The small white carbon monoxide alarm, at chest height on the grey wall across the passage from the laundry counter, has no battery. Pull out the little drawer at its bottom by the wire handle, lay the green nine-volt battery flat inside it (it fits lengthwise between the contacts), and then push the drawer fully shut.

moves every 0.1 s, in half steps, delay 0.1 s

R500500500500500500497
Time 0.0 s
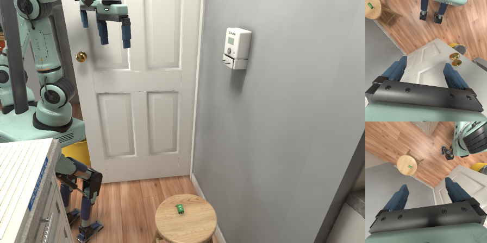C529 R438548467500600500413500549094e369517475 L382548576500600500413500549094e324526547

R509502503502502499500
R523504509504506495500
R551508519509512489500
R583514531514518481495
R609518540519524478500
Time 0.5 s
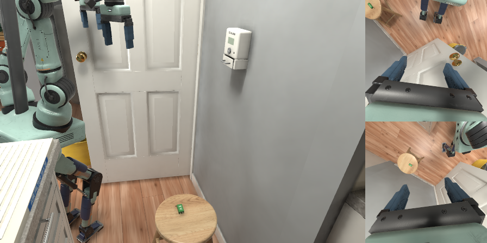C529 R444549469505600503415502553086e372517475 L382548576500600500413500549094e324526547

R626520548521528474500
R632520553523530473500
R635522556523532470495
R636522555523532470500
R637520552525532469500
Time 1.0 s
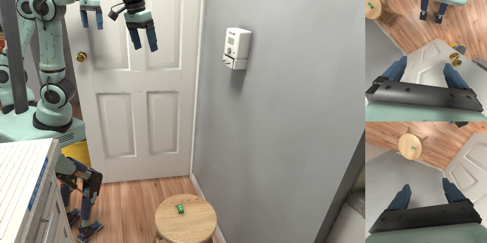C529 R469553479524596515428507569081e384518475 L382548576500600500413500549094e324526547

R640518550525532469500
R642516549525532469495
R642514546525532469500
R641514547525532469497
R639514549525532469500
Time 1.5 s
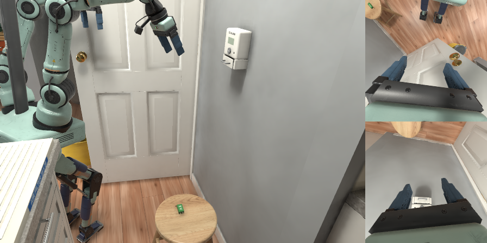C529 R496556488546586522446507584073e396521476 L382548576500600500413500549094e324526547

R639516549523532470500
R636516548523532470500
R632518546523530470500
R615514541520526472500
R589510532514520478503
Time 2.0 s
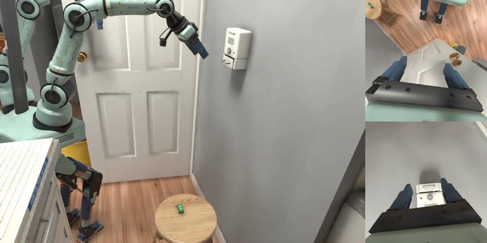C529 R522559497565572522466502594073e409526477 L382548576500600500413500549094e323526547

R558504521510514486500
R531500510506508491496
hold
hold
hold
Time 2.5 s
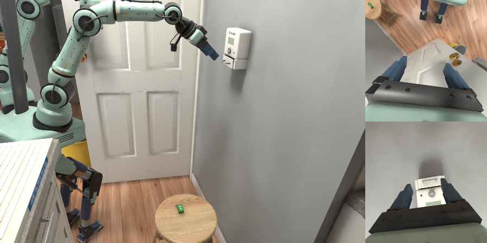C529 R529560499571567521472500596072e413529478 L382548576500600500413500549094e324526547

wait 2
R508506504500500500503
R517514508
R530526516
R543536521500500500495
R548544525
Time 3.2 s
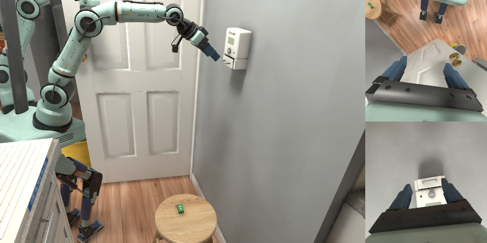C529 R532562500571567521472500596075e417531479 L382548576500600500413500549094e324526547

R551542526
R549534522
R543524517
R535514513
R524506508
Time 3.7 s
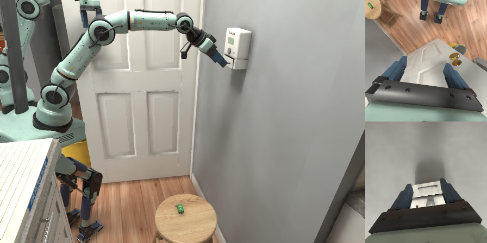C529 R541569505571567521472500596070e427538481 L382548576500600500413500549094e324526547

hold
hold
hold
R501500502500500500476
hold
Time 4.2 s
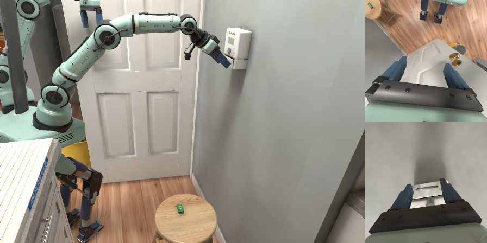C529 R544569506571567521472500596070e428540482 L382548576500600500413500549094e324526547

hold
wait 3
R495502496
R486502493
R468500488
R449502481
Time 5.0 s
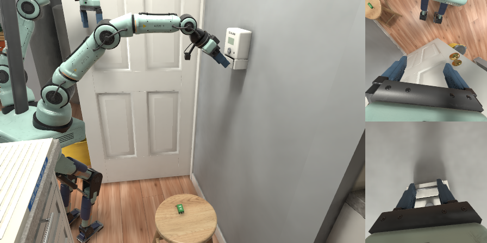C529 R543569506572567521472500596054e426538481 L382548576500600500413500549094e324526547

R437500478
R430500475498500501500
R429500473
R432500474
R443500476
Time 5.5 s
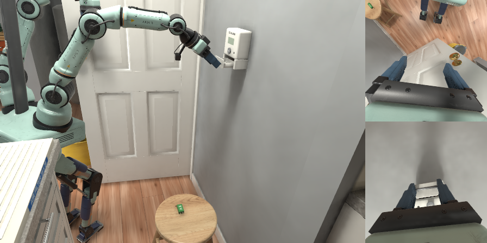C529 R531569502572567521472500596054e413528478 L382548576500600500413500549094e324526547

R458500480
R476500485
R488500489
hold
hold
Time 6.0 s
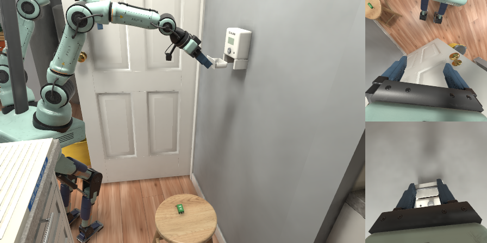C529 R524569500571567521472500596054e408525477 L382548576500600500413500549094e324526547

hold
hold
R501500497500500500500
hold
hold
hold
R500500500
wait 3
R500500500500500500516
hold
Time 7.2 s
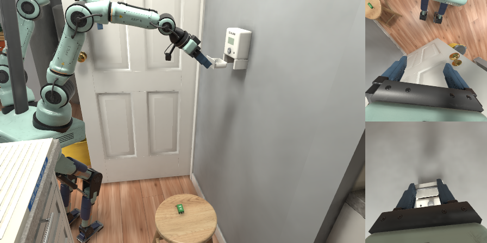C529 R524569500571567521472500596054e408525477 L382548576500600500413500549094e324526547

hold
R500500500
R497500499
R484498494
R469502487
R450514476
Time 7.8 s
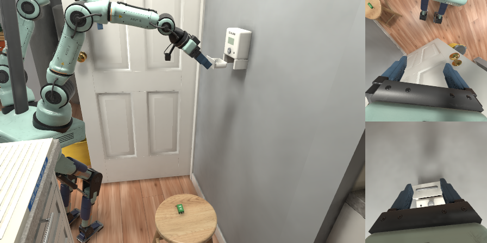C529 R522569500571567521472500596070e406525477 L382548576500600500413500549094e324526547

R439536467498500501503
R441574455
R452608450498500501497
R463634445499502503500
R472642444
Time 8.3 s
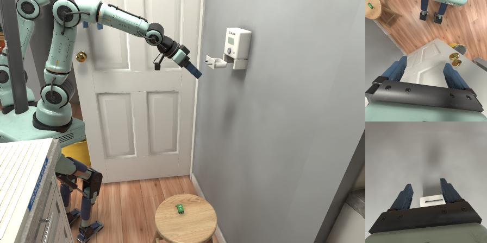C529 R512583492571567521472500596068e399522475 L382548576500600500413500549094e324526547

R477630448
R481614455
R484600462
R485596467
R486598466498502501500
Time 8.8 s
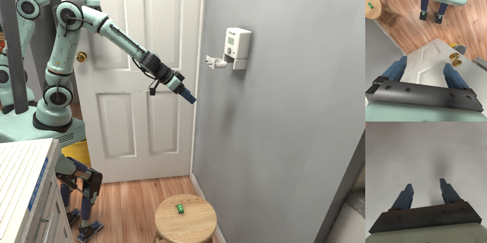C529 R508606483571568521472499596068e405524473 L382548576500600500413500549094e324526547

R487602463
R488614460
R489630455
R490646449498500501500
R491656443e617594556
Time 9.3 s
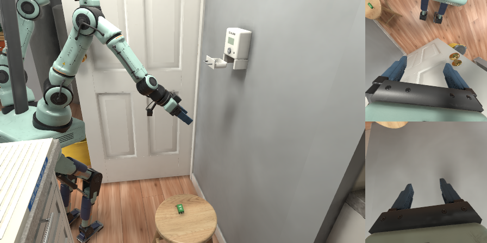C529 R506629476570569520473499596068e418532479 L382548576500600500413500549094e324526547

R492662442e621614551
R489664445
R489666445498502501500
R486668444
R487668446
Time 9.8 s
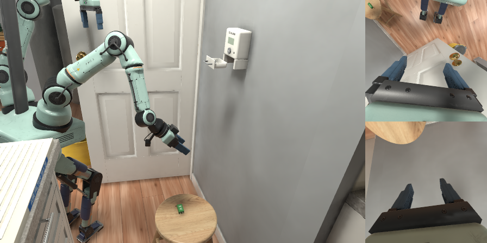C529 R504661465569570519473500596068e441556487 L382548576500600500413500549094e323526547

R489670447
R492668450
R494668448501502502500e540664463
R496664447e526658456
R494658448499502503500e512652451
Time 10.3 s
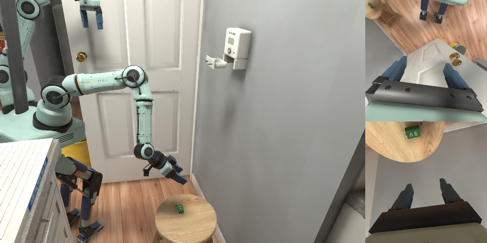C529 R503693455569570519474500596068e452588482 L382548576500600500413500549094e324526547

R495640453
R495612465
R499576477
R501542487
hold
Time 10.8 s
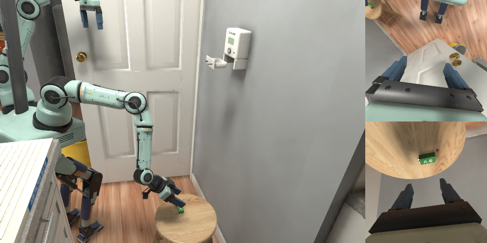C529 R502714448568571519474500597068e452609475 L382548576500600500413500549094e324526547

hold
hold
hold
R501508504500500500503
R502518511
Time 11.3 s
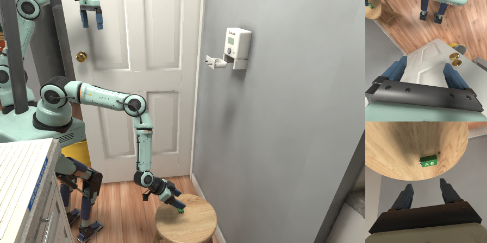C529 R502715448568571518474500597071e451610475 L382548576500600500413500549094e324526547

R503536519500500500495
R506548527
R505556525500502500500
R506556520
R504550509
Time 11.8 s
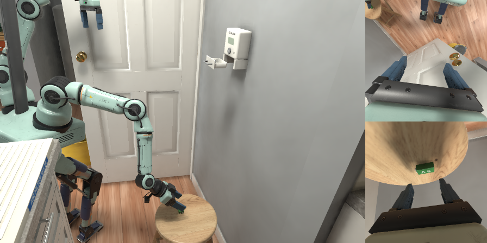C529 R503724452568571518475500597066e450617476 L382548576500600500413500549094e324526547

R503540505
R501528502
R498520501
hold
hold
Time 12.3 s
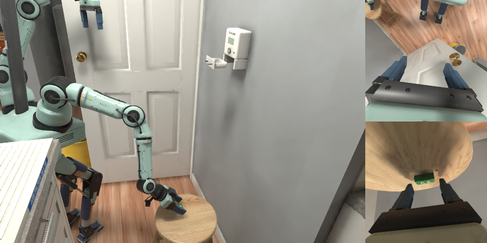C529 R504729453568571518475500597066e449622476 L382548576500600500413500549094e324526547

hold
R500500500500500500497
R500500500500500500507
R500500500500500500490
R500500500500500500473
